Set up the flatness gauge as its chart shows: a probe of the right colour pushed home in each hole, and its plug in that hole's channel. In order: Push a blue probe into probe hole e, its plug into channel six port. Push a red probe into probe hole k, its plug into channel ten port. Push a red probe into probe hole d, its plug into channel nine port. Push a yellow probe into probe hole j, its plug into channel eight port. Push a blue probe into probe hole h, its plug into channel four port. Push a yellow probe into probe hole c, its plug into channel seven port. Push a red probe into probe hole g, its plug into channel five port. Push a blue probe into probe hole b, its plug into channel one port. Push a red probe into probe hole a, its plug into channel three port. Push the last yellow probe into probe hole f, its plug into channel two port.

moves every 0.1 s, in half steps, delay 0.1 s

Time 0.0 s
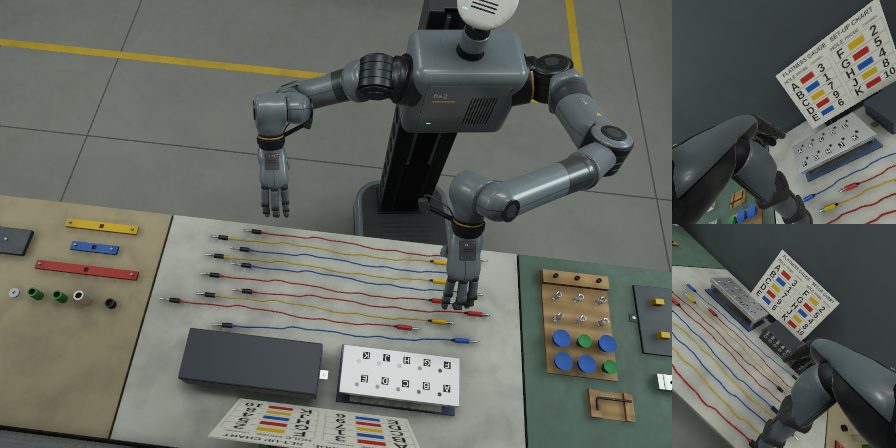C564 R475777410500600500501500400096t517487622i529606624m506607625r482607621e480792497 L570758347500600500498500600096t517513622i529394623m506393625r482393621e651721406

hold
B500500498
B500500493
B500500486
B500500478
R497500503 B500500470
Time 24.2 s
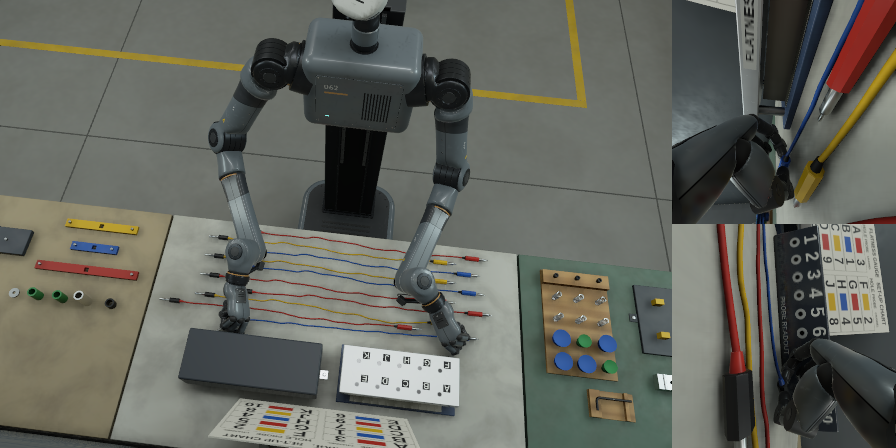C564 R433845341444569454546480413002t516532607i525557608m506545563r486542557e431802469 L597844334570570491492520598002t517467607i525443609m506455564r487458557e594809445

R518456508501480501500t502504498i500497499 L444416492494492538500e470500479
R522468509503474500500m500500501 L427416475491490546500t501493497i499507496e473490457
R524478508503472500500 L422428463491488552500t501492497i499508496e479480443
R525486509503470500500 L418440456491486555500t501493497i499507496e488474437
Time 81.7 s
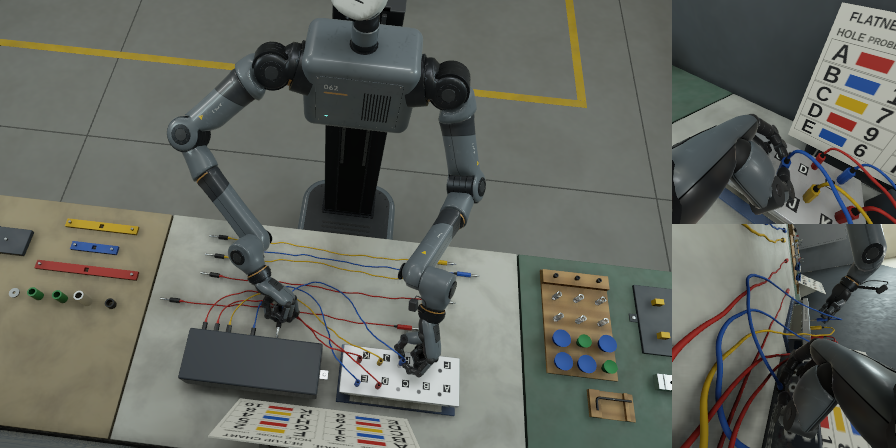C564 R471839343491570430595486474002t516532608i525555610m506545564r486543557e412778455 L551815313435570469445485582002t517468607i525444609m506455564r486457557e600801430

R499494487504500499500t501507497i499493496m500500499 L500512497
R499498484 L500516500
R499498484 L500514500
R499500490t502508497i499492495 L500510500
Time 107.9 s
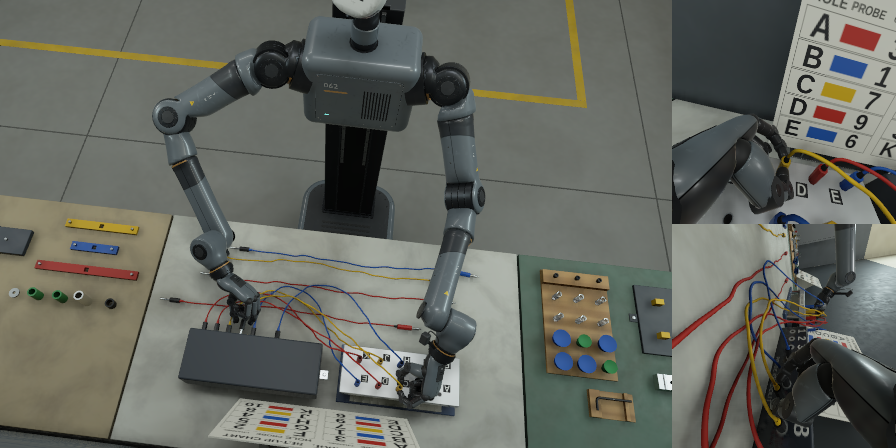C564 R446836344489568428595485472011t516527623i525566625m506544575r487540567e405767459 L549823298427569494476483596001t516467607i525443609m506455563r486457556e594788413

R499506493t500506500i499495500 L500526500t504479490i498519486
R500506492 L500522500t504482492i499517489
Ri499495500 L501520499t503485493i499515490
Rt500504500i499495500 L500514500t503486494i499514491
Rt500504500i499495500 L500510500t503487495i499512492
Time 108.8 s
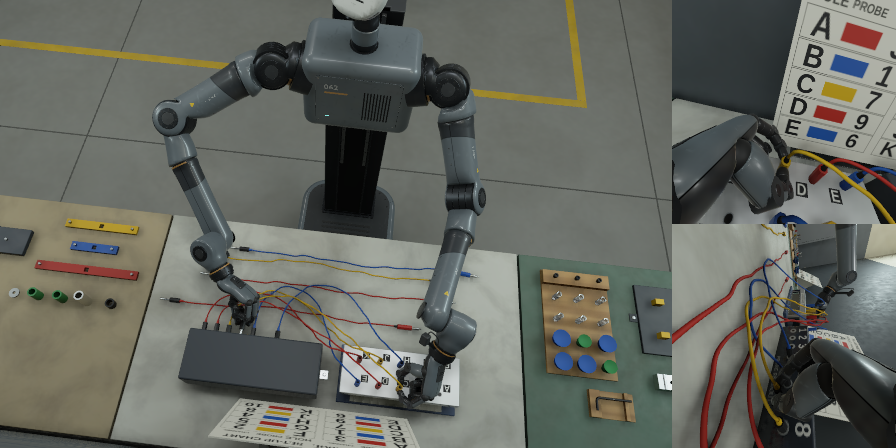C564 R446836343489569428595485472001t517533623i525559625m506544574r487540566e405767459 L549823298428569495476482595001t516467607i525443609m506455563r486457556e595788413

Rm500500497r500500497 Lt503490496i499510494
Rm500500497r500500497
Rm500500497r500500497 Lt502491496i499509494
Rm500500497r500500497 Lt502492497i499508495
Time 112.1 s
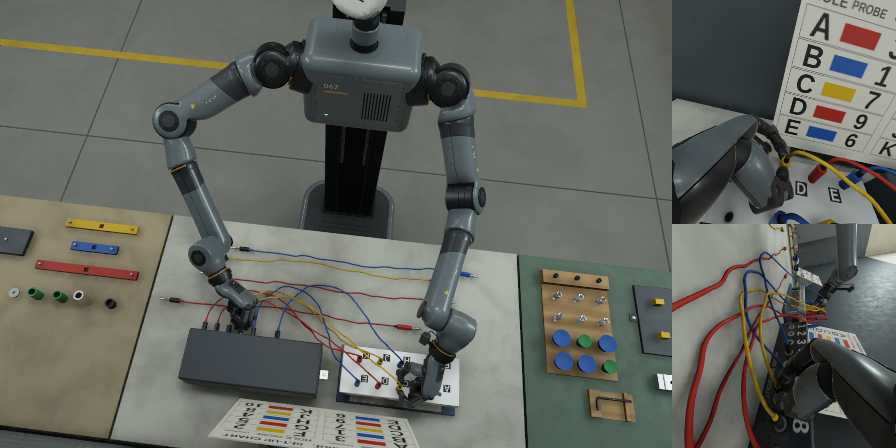C564 R445835339489569429595485471000t515535623i524557624m506545564r486543557e405766455 L549822298428569495476482595001t516467607i525443610m506455564r486457557e595788413

R498500480 Lt502494498i499507496r500500499
R499502482 Lt502496499i499506497
R499502484
R499502484
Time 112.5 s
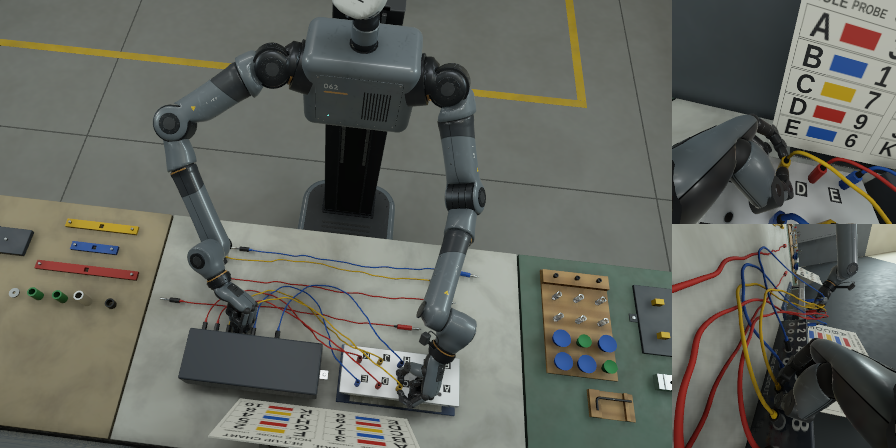C564 R445836338489569429595485471000t514536623i524557624m506545564r486543557e406766453 L549822298428569495476482595001t516467607i525443610m506455563r486457556e595788413

Lt502494498i499507496
Lt502493497i499508495
Li499509495
Rt505524491i498477489 Lt503491496i499510494
R499500487t502508498i499492497
R499500490t500499500i500501500
R500496497t500499500i500501500 Lt503492497i499509495
R500490503t500499500i500502500 Lt502495498i499507496
R501482510t500499500i500503500 Lt502496499i499506497
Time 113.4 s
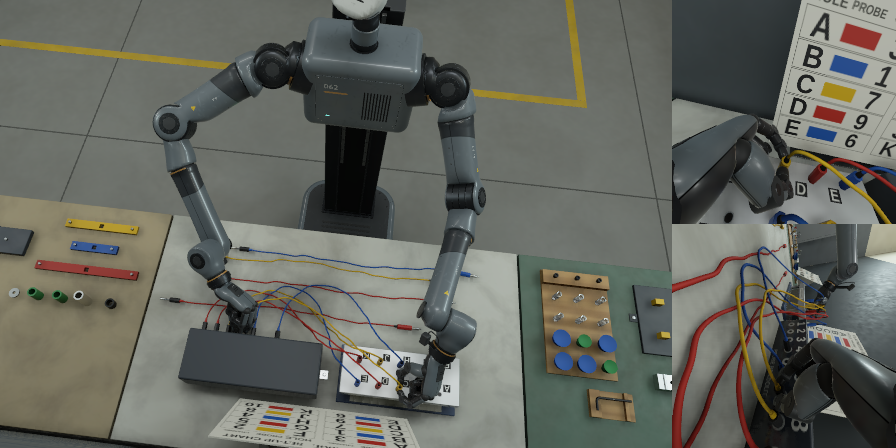C564 R445835338489569429595485472002t514533623i524558625m506545564r486543557e406765453 L549822298428569495476482595001t516466607i525443610m506455563r486457556e595788413

R501474518t501495500i501506500m500500502r500499501 L501502499t502495498
R501466521t502494500m500499505r500499505 L500502500t502493497i499507496
R501462521i500505500m500500506r500497507 L499502499t502492497
R499468517m500500506r500498507 Lt502493497
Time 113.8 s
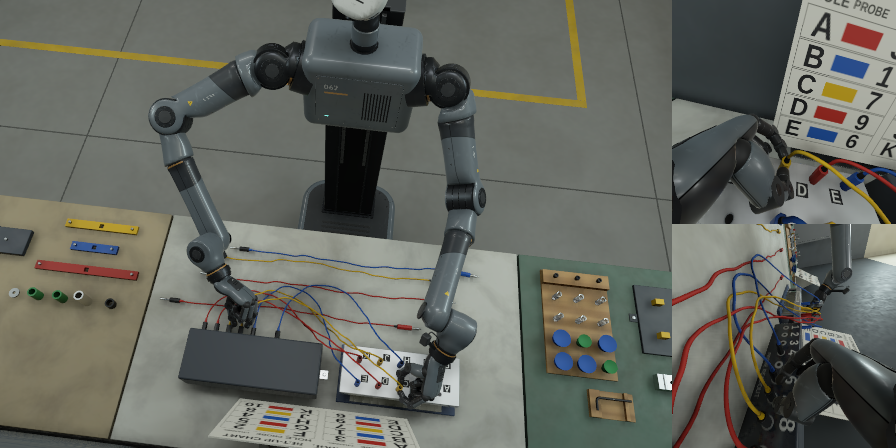C564 R445830341489569428595485472008t515529623i525563625m506545566r487542558e403762457 L549822298428569495476482595001t516467607i525443610m506455563r486457556e595788413

R501476513t501499500m500500506r500499505 Lt502494498i500506497
R503488506m500499505r500500503 Lt502495498i500505497
Lt502494498i500506497
Rr500500501 Li499507496
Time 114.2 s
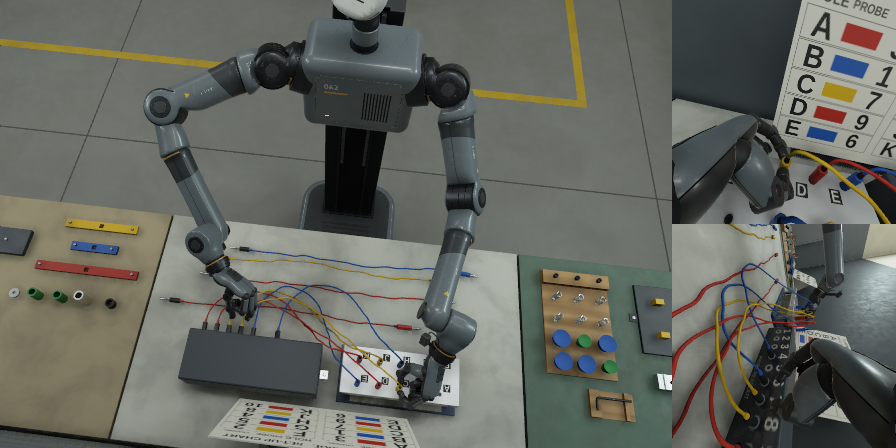C564 R445824344489569428595485472011t516527623i525565625m506544573r487540565e401758460 L549822298428569495476482595001t516467607i525443610m506455563r486457556e595788413

Lt502492497
Lt502491497i499508496
Rt500496502i500506502
R501502499t500484503i502519503 L500502500i499508495
Rt500471501i503529501
Rt501467498i503531498 L500502500
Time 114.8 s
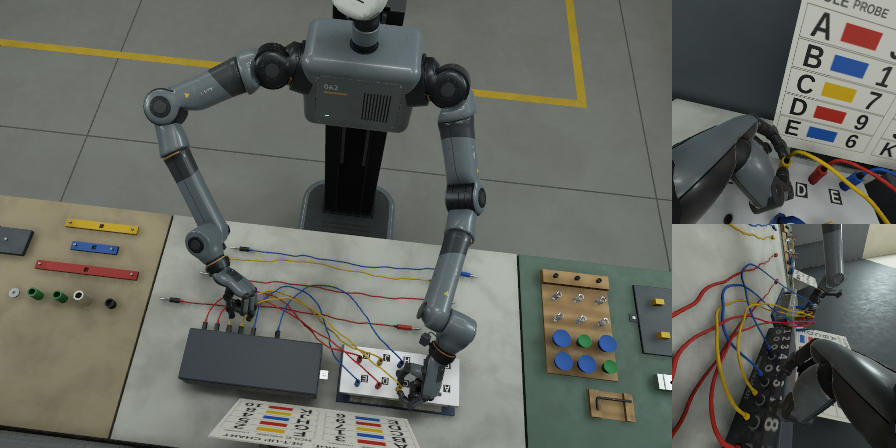C564 R446824344489569428595485472015t516525624i525569626m506543575r487540566e401758460 L549822298428569495476482595001t516467607i525443610m506455563r486457556e595788413

Rt500474496i502523496
Ri501512497
hold
hold
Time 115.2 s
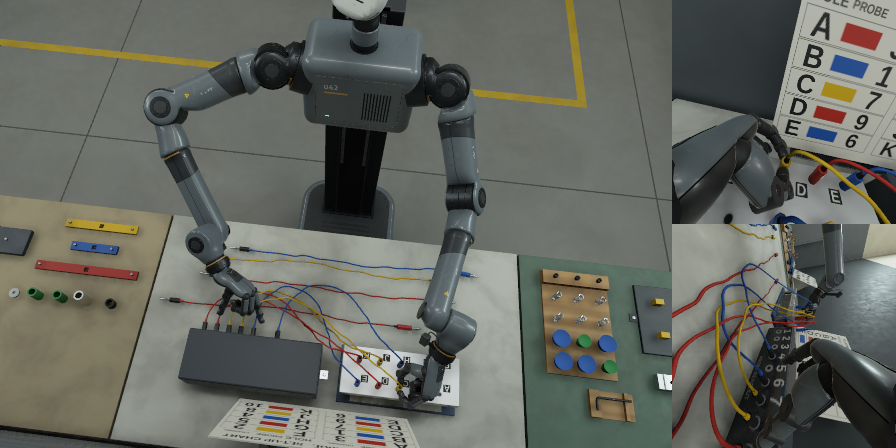C564 R446825344489569428595485472068t517489622i529603624m506543575r487540566e401758460 L549822298428569495476482595001t516467607i525443610m506455563r486457556e595788413

R497496500500502500500t501503501i500498501 L500500500t502494498i500506497
R491494503500506500500t500508502i499492501 L503496500t501498499i500502499
R486494505500514500500t500511502i499489501 L507490502500500497500t500501500i500499500
R479496506499522499500t500511501i499489499 L510482505499500496500t500502500
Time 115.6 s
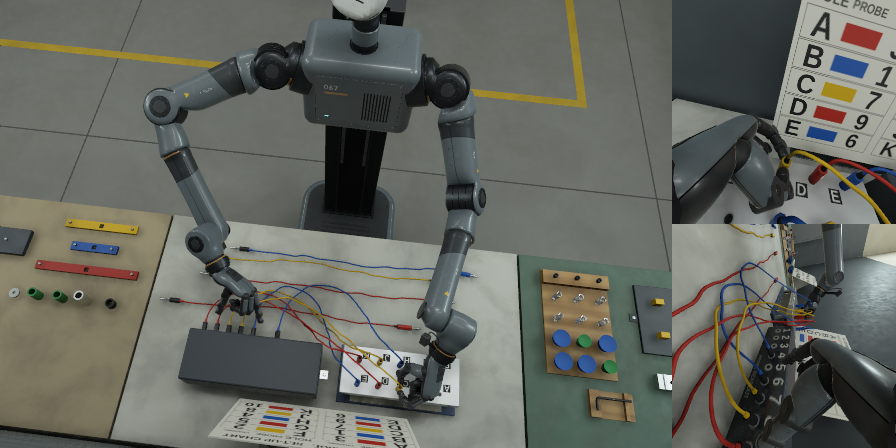C564 R445824344488569429594485470066t517490623i528600625m506543575r487540566e401759461 L549822298428569495476482595001t516467607i525443610m506455563r486457556e595788413

R470498509499530499500t500511497i499491495 L514476509499500493500t500502500i500498500
R460502513499538499500t500510493i499490489 L516476515499500487500t500503500i500497500
R453506514497544500500t500511487i499488485 L515478522499502482500t500506500i501492500m500500502r500501502
R444510513497550500500t500511486i499490488 L513480529499502476500t501506501i501492499m500500506r500501505
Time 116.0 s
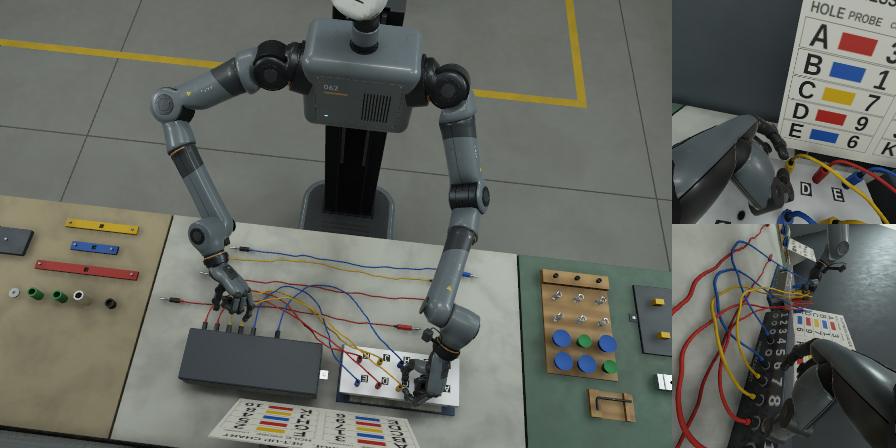C564 R438824346474569432586484451043t517505621i527585621m506543575r487540566e403769470 L552818300432573494475484595005t516469607i525441610m506455563r486457556e598788414

R441510513497554500500t500511490i499490494 L511484536500504467500t501503500m500502507r500503506
R441510516499556501500t500511495i499490498 L508488541499504460500m500501507r500502506
R443510518499556501500t500510499i499495500 L505494547499506455500m500500506r500501505
R444512516497556500500t500504500i499495500 L502500552500506450500r500500504
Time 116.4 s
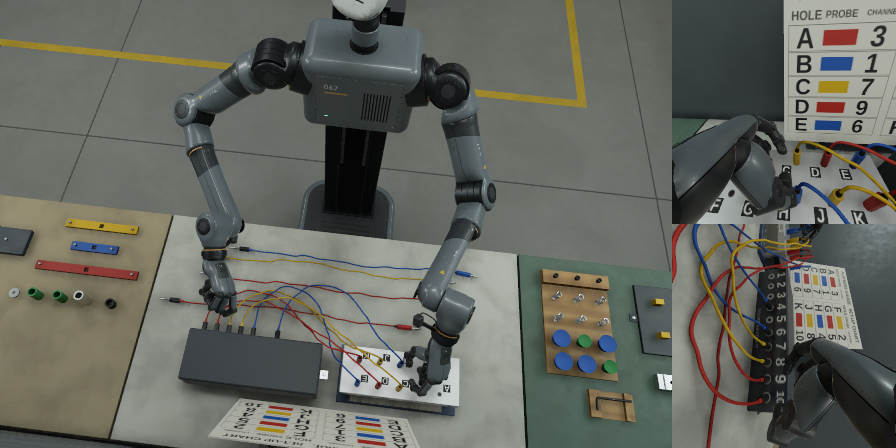C564 R426826350451569446561483423023t517518608i526572609m506543575r487540566e412787479 L555815307451587494474491596013t517474607i526433609m506457570r487460562e603789417

R446512515497552500500 L499504555501506448500
R450512514500548500500 L498510557499506446500m500500501
R456510511500544500500t500501500 L498514557499506446500r500500501e513496505
R461510508497542500500t500502500 L496518558499506446500e508496500
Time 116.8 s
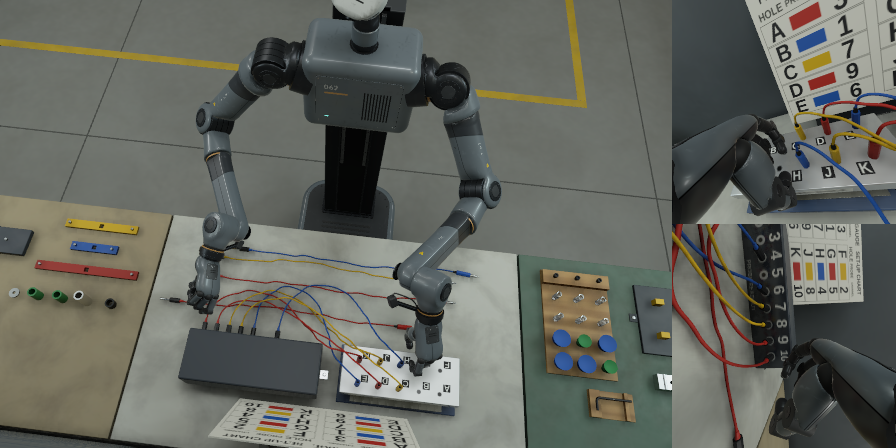C564 R414828354437569464532481407016t517523608i526567609m506543575r487540566e423799481 L556816317481598495475501597013t517474607i526433609m506456574r487460566e606790420

R464510509499538501500t500503500 L496522558501506445500e501498499
R467510509499534501500t501500499i500498499 L498526557501504445500e496500498
R469510507499532501500t500501500i500500499 L497530555498504445500e492502497
R471514507500530500500i500501500 L495536554499506446500
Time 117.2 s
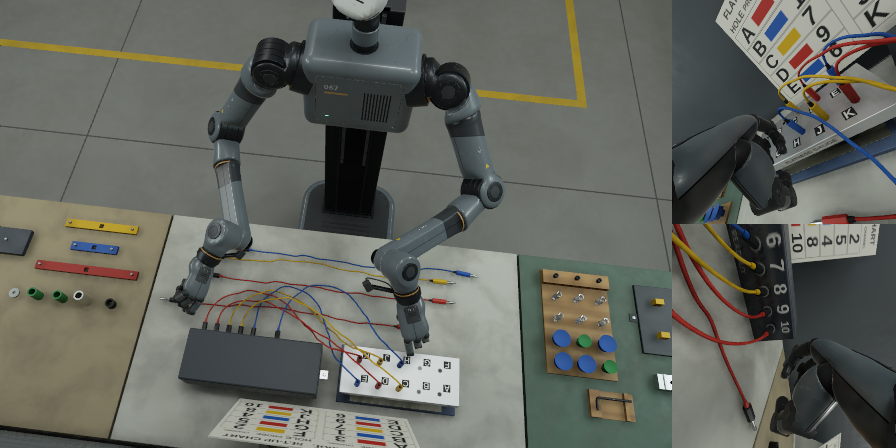C564 R404831358429569486500480402013t517525608i526566609m506543575r487540566e431804477 L558821331525596493482512598013t517474607i526433609m506456575r487460567e607790420

R473516506500528500500t500501500i500501501 L495544551501506445500
R476514506500524500500 L497550544501504448500
R480518505500520500500 L496556528500504459500
R487520504500514500500 L495556513500504470500
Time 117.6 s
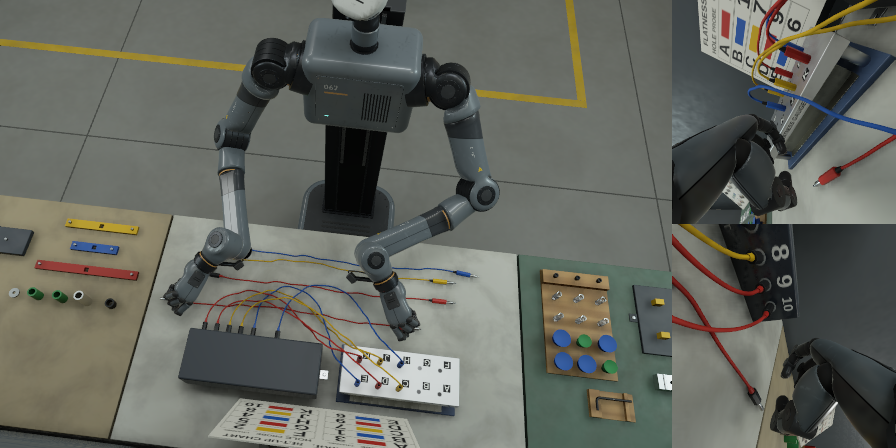C564 R398834360428569501480480404013t517526608i526567609m506543575r487540566e435806472 L558829342560579489492519598013t517474607i526433609m506456575r487460567e604791419

R493514501 L497544503501502483500
R497508503500502500500 L500528497
L500514497
L500504497500500500500
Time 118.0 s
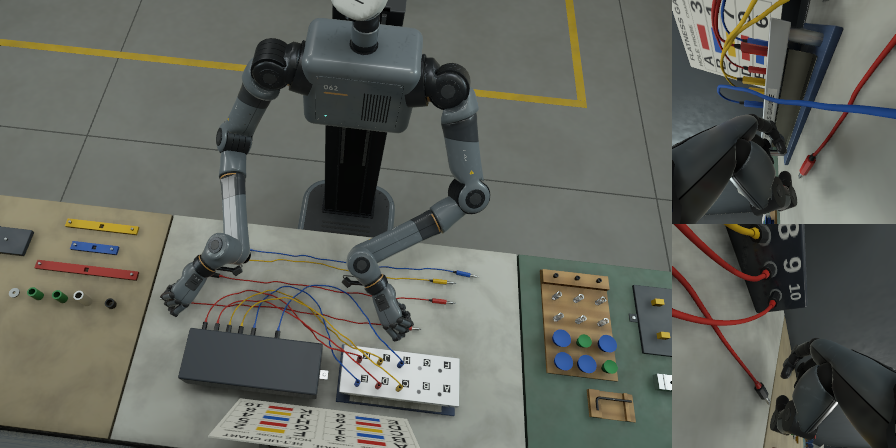C564 R396837360428569505474480406013t517526608i526567609m506543575r487540566e436806470 L558837343571569488497520598013t517474607i526433609m506456575r487460567e599793419

R500500500
hold
hold
hold
